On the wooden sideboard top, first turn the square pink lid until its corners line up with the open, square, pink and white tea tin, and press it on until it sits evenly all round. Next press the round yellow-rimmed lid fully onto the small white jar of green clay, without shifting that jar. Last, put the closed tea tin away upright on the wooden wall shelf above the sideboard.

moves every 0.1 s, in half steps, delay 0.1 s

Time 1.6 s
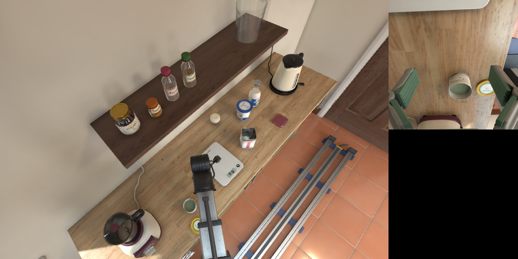C558 R490732318500600500570500428096e493680293

hold
R500496500
R500482500e500482500
R500464500e500464500
R500444500e500446502
R500432500e500434500
R500438500e500440500
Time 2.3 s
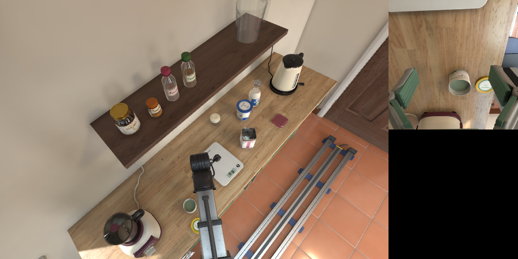C558 R490726318500600500570500428096e493672294

R500448500e500450502
R500452500e500452500
R500452500e500452500
R500454500e500454500
R500464500e500462500
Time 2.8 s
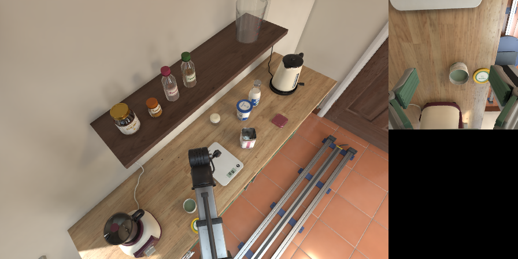C558 R490715318500600500570500428096e493662294

hold
hold
hold
hold
hold
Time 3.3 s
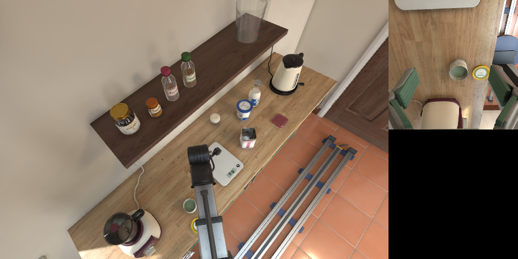C558 R490712318500600500570500428096e494659293

B503500500
B509500500
B518500500
B527500500
B535500500
B542500500
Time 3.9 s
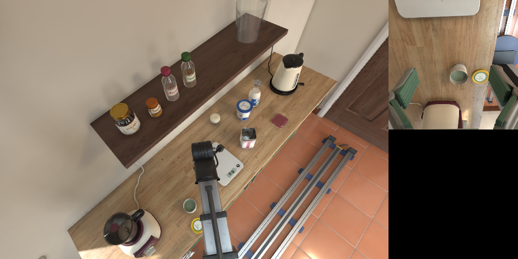C558 R496712324500600500570500428096e501659301

B548500500
B554500500
B559499501
B564499501
B568500500
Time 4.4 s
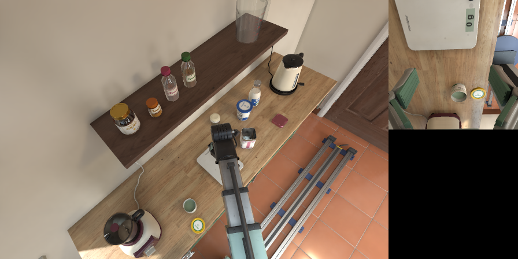C558 R516712343500600500570500428096e522659321

B570500500
B572500500
B573500500
B574499500
B573499501
